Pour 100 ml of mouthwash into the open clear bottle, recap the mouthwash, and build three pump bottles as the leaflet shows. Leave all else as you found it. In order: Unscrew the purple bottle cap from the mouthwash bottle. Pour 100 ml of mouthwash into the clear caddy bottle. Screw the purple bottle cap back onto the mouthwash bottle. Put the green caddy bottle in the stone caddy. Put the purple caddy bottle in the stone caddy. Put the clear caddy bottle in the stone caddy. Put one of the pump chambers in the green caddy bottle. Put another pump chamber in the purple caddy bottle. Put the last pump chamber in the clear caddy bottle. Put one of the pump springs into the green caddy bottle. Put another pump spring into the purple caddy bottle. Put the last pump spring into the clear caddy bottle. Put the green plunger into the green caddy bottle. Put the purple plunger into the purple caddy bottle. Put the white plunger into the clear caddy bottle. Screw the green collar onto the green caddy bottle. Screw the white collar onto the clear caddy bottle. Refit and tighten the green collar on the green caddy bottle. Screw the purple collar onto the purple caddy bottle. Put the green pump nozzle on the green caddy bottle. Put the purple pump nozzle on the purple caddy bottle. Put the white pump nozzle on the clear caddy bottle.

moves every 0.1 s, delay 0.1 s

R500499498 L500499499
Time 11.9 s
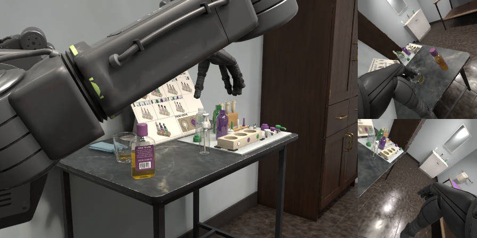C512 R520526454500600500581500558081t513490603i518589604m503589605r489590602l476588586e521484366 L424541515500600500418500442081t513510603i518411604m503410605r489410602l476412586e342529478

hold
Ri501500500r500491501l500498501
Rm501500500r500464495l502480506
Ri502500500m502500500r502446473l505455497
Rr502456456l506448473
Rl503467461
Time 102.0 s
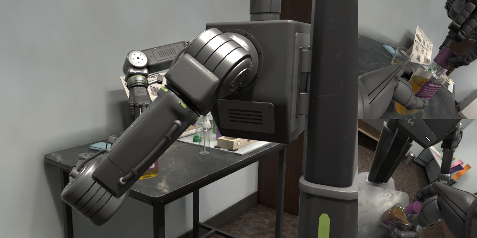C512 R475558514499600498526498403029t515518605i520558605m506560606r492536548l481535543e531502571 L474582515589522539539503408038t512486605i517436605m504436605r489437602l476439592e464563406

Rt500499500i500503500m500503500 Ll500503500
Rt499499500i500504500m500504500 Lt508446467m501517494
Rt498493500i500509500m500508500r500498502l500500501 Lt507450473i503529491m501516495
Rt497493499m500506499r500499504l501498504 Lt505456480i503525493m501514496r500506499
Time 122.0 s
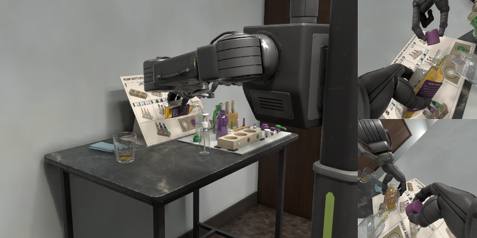C512 R522550639436576490425436487027t513521604i520559605m505561605r492536547l482535543e618530595 L497562619466587536528546416039t515489605i518437606m503439606r489440602l477444592e487522515

Lt500471493
L501497498m500508498
L500497498
hold
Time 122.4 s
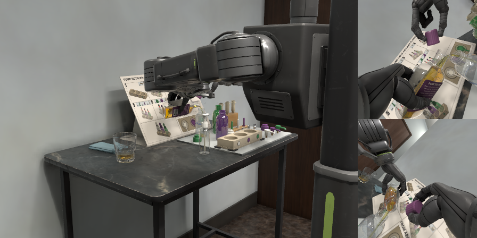C512 R522550639436576490425436487027t513521604i520559605m505561605r492536547l482535543e618530595 L498562619465586536528546416039t515489605i518437606m503439606r489440602l477444592e487522515

hold
hold
L500498498500500501500
hold
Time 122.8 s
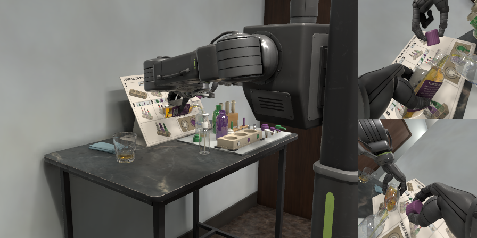C512 R522550639436576490425436487027t513521604i520559605m505561605r492536547l482535543e618530595 L497562619465586536528546416039t515489605i518437606m503439606r489441602l477444592e487522515

hold
hold
L501498499
hold
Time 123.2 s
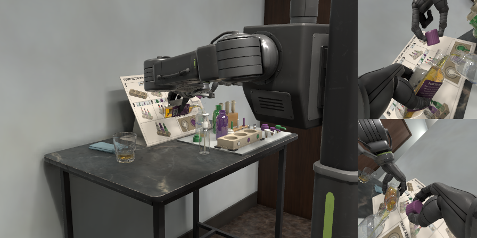C512 R522550639436576490425436487027t513521604i520559605m505561605r492536547l482535543e618530595 L498562619464586536528546416039t515489605i518437606m503439606r489441602l477444592e487521515

L500497499499500501500
L500498498
L500498498
Rt502511497i499495499m499494498 L500498498
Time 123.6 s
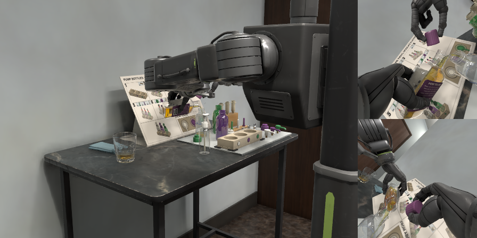C512 R522550639436576490425436487027t513521604i520559605m505561605r492536547l482535543e618530595 L498562619463586535527546415039t515489605i518437606m503439606r489441602l477444592e487521516

hold
hold
hold
hold
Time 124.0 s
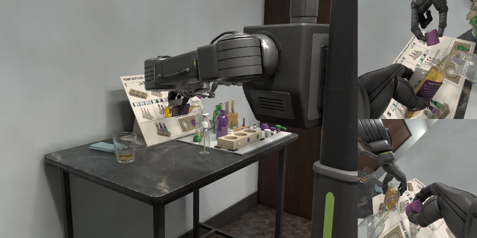C512 R522550639436576490425436487027t514521604i520559605m504561605r492536547l482535543e618530595 L498562619463586535527546415039t515489605i518437606m503439606r489441602l477444592e487521516

hold
hold
hold
hold
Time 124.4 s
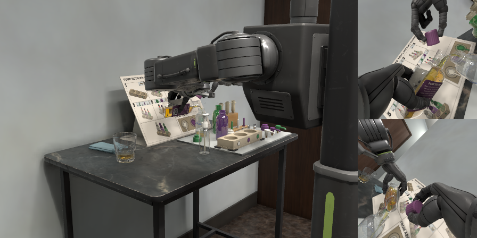C512 R522550639436576490425436487027t514521604i520559605m504561605r492536547l482535543e618530595 L498562619463586535527546415039t515489605i518437606m503439606r489441602l477444592e487521516

Rt500510498 L500498498500500501500
L500497498
L501497498500500502500
Rt499512497i500494499m501493499
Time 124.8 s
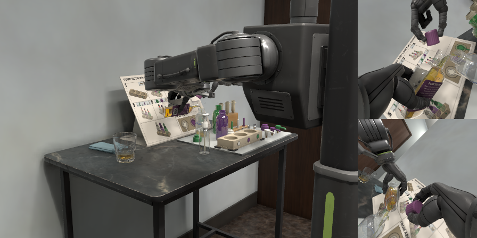C512 R522550639436576490425436487027t514521604i520559605m504560605r492536547l482535543e618530595 L498561619462586535527546415039t515489605i518437606m503439606r489441602l477444592e487521516

hold
L500498499
hold
hold
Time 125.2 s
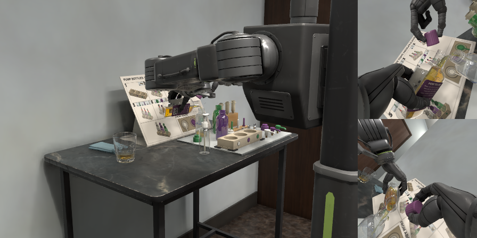C512 R522550639436576490425436487027t513521604i520559605m506561606r492536547l482535543e618530595 L498561619462586534526546415039t515489605i518437606m503439606r489441602l477444592e487521516

L500497498500500501500
hold
hold
hold
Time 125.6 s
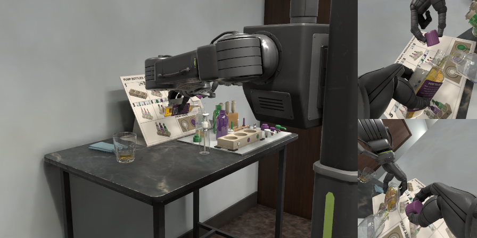C512 R522550639436576490425436487027t513521604i520559605m506561606r492536547l482535543e618530595 L498561619461585534526546415039t515489605i518437606m503439606r489441602l477444592e487521516

Rt502512497i499494499m499492497
hold
L500498498500500501500
hold
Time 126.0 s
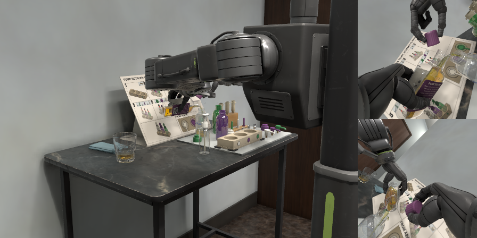C512 R522550639436576490425436487026t514520604i520559605m505560605r492536547l482535543e618530595 L498561619461585534526546415039t515489605i518437606m503439606r489441602l477444592e487521516

hold
L501498499
hold
L500498499500500501500
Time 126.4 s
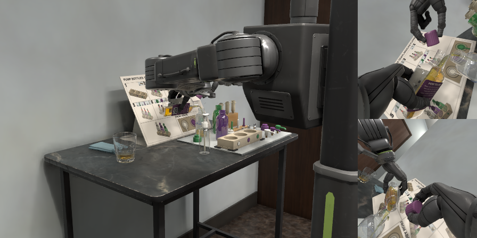C512 R522550639436576490425436487026t514520604i520559605m505560605r492536547l482535543e618530595 L498561619460585534525546415039t515489605i518437606m503439606r489441602l477444592e488520516

L500498498
L500498498
hold
L500498498
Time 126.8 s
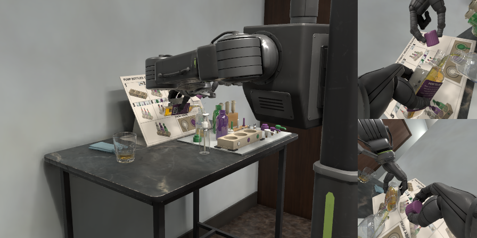C512 R522550639436576490425436487026t514520604i520559605m505560605r492536547l482535543e618530595 L498560619459585534525546415039t515489605i518437606m503439606r489441602l477444592e488520516

hold
Rt499512497m500494498 L500498498499500501500
hold
hold
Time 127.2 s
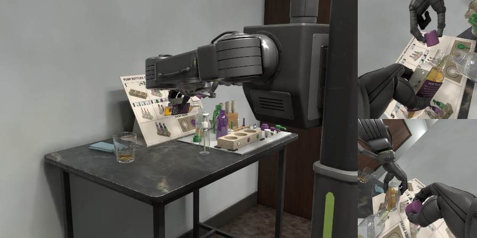C512 R522550639436576490425436487027t513521604i520559605m505560605r492536547l482535543e618530595 L498560619459585533525546415039t515489605i518437606m503439606r489441602l477444592e488520516

L501498499
hold
hold
L500497498500500501500
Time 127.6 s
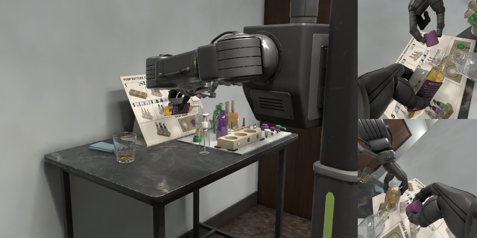C512 R522550639436576490425436487027t513521604i520559605m505560605r492536547l482535543e618530595 L498560619459585533525545414039t515489605i518437606m503439606r489441602l477444592e488520517

hold
L500498498
hold
hold
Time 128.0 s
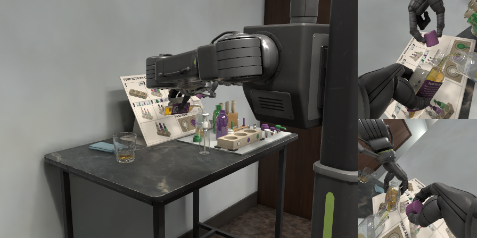C512 R522550639436576490425436487027t513521604i520559605m505560605r492536547l482535543e618530595 L498560619458584533524546414039t515489605i518437606m503439606r489441602l477444592e488520517

hold
hold
hold
hold
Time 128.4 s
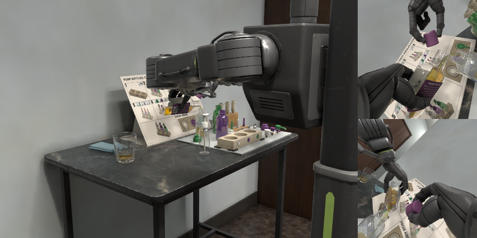C512 R522550639436576490425436487027t513521604i520559605m505560605r492536547l482535543e618530595 L498560619458584533524546414039t515489605i518437606m503439606r489441602l477444592e488520517

hold
L500498498
L500497498500500501500
hold
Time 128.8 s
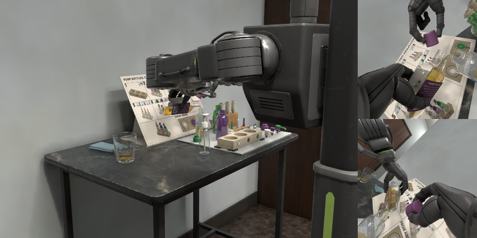C512 R522550639436576490425436487027t513521604i520559605m505560605r492536547l482535543e618530595 L498560619458584533524546414039t515489605i518437606m503439606r489441602l477444592e488520517

hold
hold
Rt502512497m501493498
hold
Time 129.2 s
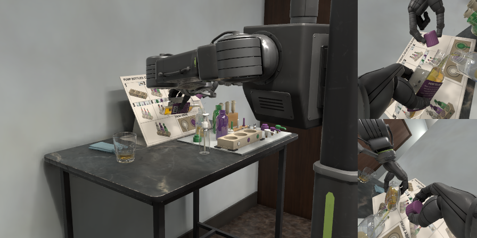C512 R522550639436576490425436487027t513521604i520559605m505560605r492536547l482535543e618530595 L498560619457584533524546414039t515489605i518437606m503439606r489441602l477444592e488520517

L500498499500500501500
hold
hold
hold
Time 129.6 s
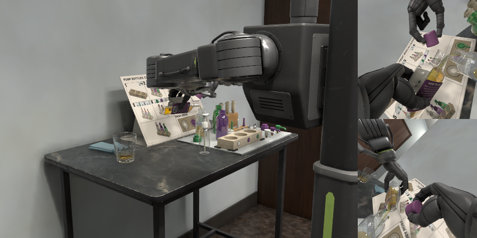C512 R522550639436576490425436487027t514520604i520559605m506560605r492536547l482535543e618530595 L498559619456584533523546414039t515489605i518437606m503439606r489441602l477444592e488520517

hold
hold
hold
hold
